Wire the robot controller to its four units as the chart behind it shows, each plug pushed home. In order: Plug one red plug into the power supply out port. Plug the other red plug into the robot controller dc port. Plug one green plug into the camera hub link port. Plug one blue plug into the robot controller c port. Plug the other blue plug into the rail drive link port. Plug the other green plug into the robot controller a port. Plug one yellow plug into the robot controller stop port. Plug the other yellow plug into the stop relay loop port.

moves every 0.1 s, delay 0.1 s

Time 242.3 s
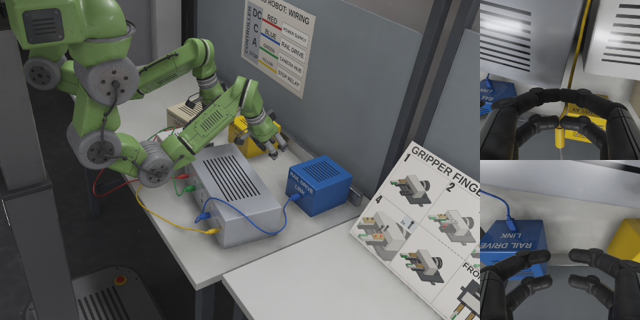C536 R537696540542587526445501584020t518482631i518518631m482518631r482482631e452678489 L497690562532595503445516582000t519504631i518495632m482492629r482508629e407663561

B504501500
hold
B502501500
hold
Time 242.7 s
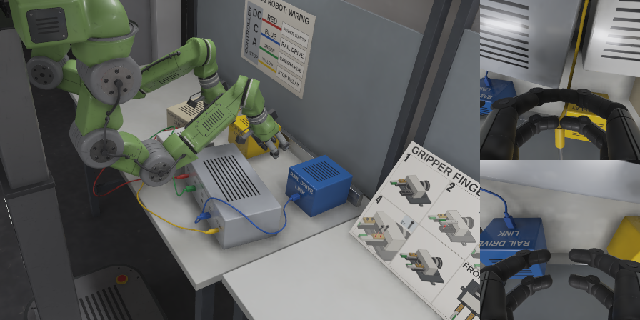C536 R537696541542587526445501584020t518482631i518518631m482518631r482482631e453678489 L498690563532595503445516582000t519504631i518495632m482492629r482508629e408663562

hold
B501500500
B502500500
B504501500
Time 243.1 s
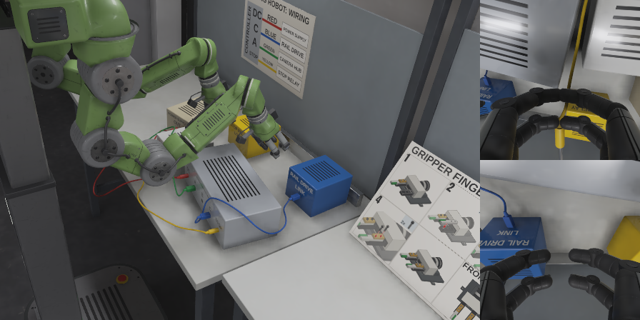C536 R538695542542587526445501584020t518482631i518518631m482518631r482482631e453678490 L498690563532595503445516582000t519504631i518495632m482492629r482508629e408663562

B506502500
B507503500
B506502500
hold
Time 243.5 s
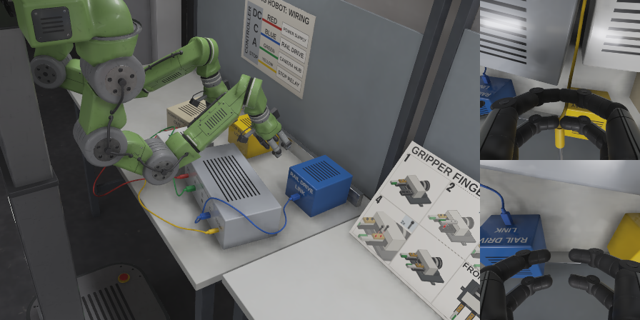C536 R539696543542587526445501584020t518482631i518518631m482518631r482482631e455678492 L500690565532595503445516582000t519504631i518495632m482492629r482508629e410663564

hold
hold
hold
hold
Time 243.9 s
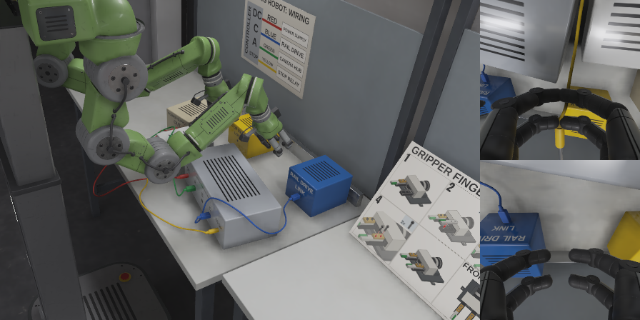C536 R540695544542587526445501584020t518482631i518518631m482518631r482482631e455678492 L500689565532595503445516582000t519504631i518495632m482492629r482508629e410663564

hold
hold
hold
hold
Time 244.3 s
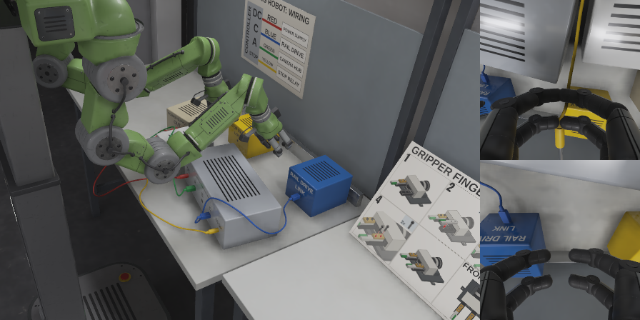C536 R540696544542587526445501584020t518482631i518518631m482518631r482482631e455678492 L500690565532595503445516582000t519504631i518495632m482492629r482508629e410663564

L498502500500501502500
R499499500 L499506501499501506500
R499499504499498500500 L500512502498502511500
R499499509498495499500 L501518502498504515500
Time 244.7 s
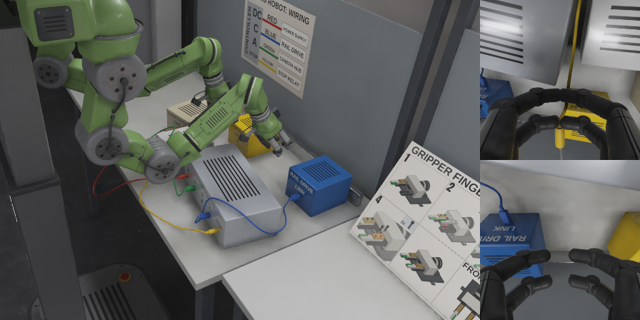C536 R540695544542587526445501584020t518482631i518518631m482518631r482482631e455678492 L500691565528596502445514583000t519504631i518495632m482492629r482508629e412662565

R499499516497491498500 L500521504497504518500
R499498522496487497500 L499521505497504518500
R499497531495482496500 L497520507497504515500
R498497537494478495500 L494520511497502511500
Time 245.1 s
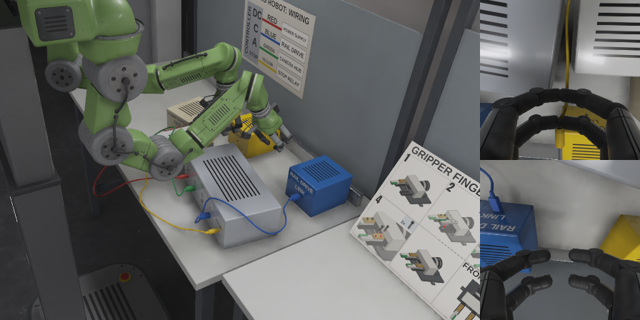C536 R540695551541587528435507575020t518482631i518518631m482518631r482482631e458677495 L500700567502600497448504585000t519504631i518495632m482492629r482508629e423656566

R498497541495476496500 L492520514497501508500
R498498542495476498500 L491521516498501505500
R498499542496475500500 L489525519499500503500
R499501541498475502500 L487528521
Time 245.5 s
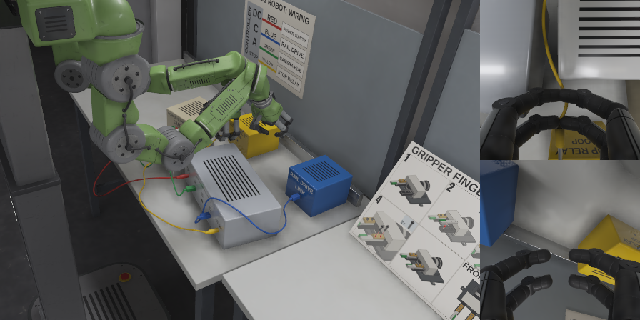C536 R539695571533588534411516543020t518482631i518518631m482518631r482482631e466672506 L496711573487599492450500587000t519504631i518495632m482492629r482508629e427657570

R499503541500475504500 L488528517500500501500
R499504540501474505500 L491523511
R499505539503474507500 L495516508
R500505537505476508500 L496511505
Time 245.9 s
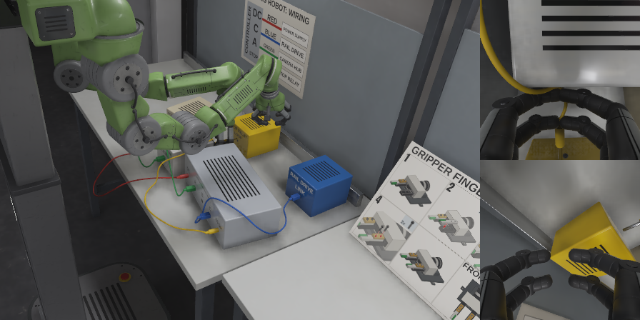C536 R538696587515590541401512510021t518482631i518518631m482518631r482482631e474666514 L492721580486599492450500587000t519504631i518495632m482492629r482508629e425662572

R500505534506478507500
R499506529506481506500 L498501500
R499511520505487504500 L499499499
R499516511504493502500 L499499499
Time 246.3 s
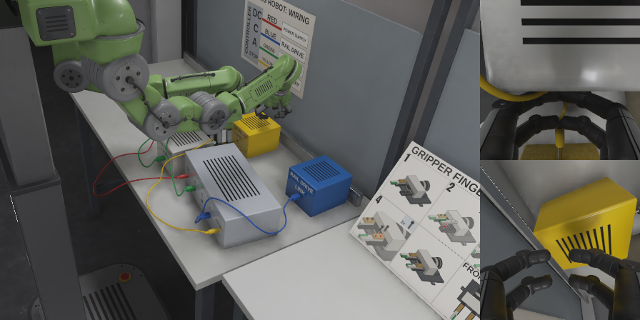C536 R538699603489587548403501477021t518482631i518518631m482518631r482482631e486656523 L491725581486599492450500587000t519504631i518495632m482492629r482508629e424664572

R499519504
R499518499501500500500
R498515498
R497515497
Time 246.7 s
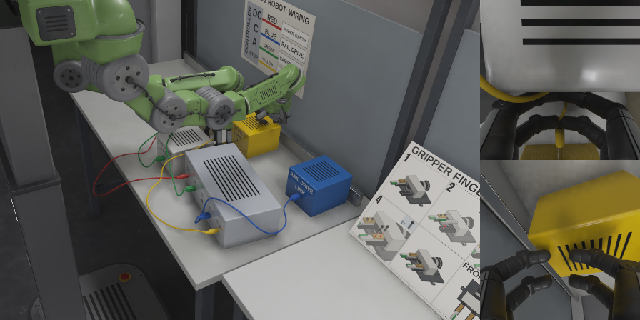C536 R537707607484585550405500470020t518482630i518518631m482518631r482482631e488655525 L491725581486599492450500587000t519504631i518495632m482492629r482508629e424664572

R496518496t500499501
R495521496i500500502
R496522496t500500502
Rt500499502i500502503m500499499r500501499
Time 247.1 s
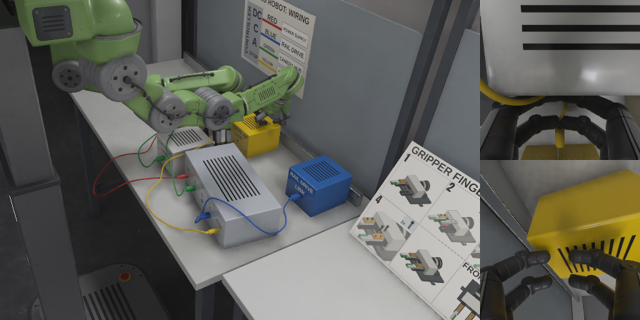C536 R537707607486585551404502470020t518482629i518518628m482518631r482482631e488655525 L491724581486599492450500587000t519504631i518495632m482492629r482508629e424663572

R496521495t500501502i500498502m500496498r500504498
Rt500503500i500495500m500493496r500507496
Rm500493497r500507497
Rr500504498
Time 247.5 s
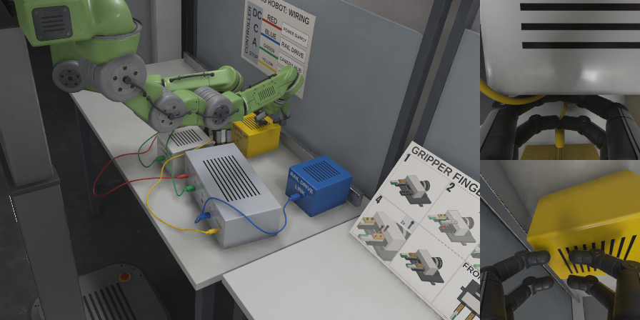C536 R537708607486585550404502471020t518482628i518518627m482515629r482485629e488655525 L491724581486599492450500587000t519504631i518495632m482492629r482508629e424664572

Rt500502502i500497502m500499500r500501500 L502500500
Ri500499503m500502501r500498501
Rt500501503i500500504m500503502r500497502 L502500500
Rt500500503m500504502r500496502
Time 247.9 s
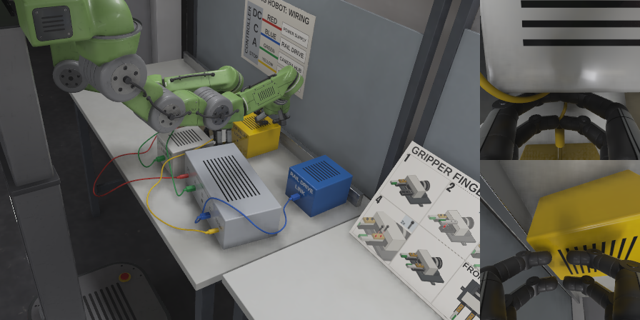C536 R537708607486585550404502470015t518484627i518515626m482512628r482488628e488655525 L491724581486599492450500587000t519504631i518495632m482492629r482508629e425663572

Ri500501504
Rt500499503m500503501r500497501
Ri500502505 L500499500500500499500
Rm500502501 L501497499501499498500
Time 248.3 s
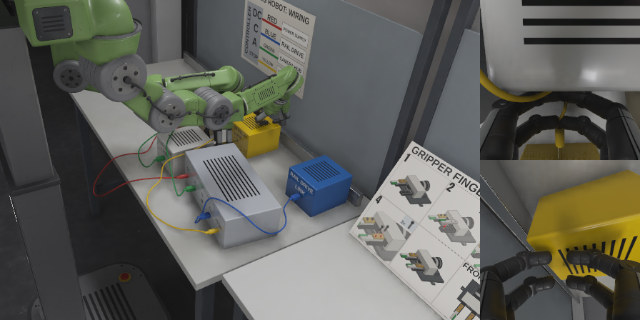C536 R537708607486585550404502470015t518484627i518515626m482515630r482485630e488655525 L492724581486599492450500587000t519504631i518495632m482492629r482508629e425663572

Rr500499500 L501497499502499498500
Rr500499500 L501499500
Ri500503504 L502501501
Rm500501500 L503502502
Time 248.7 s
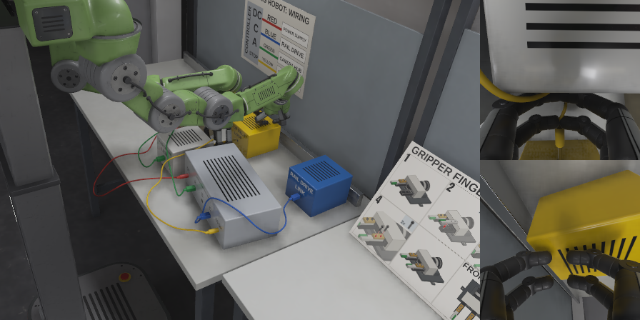C536 R537708607486585550404502470015t518484627i518515626m482516630r482484630e488655525 L492724581489599494449500586000t519504631i518495632m482492629r482508629e423664572

L503502502
Ri500502504 L504502501
Rm500499499 L504502501
Rr500501500 L503502501
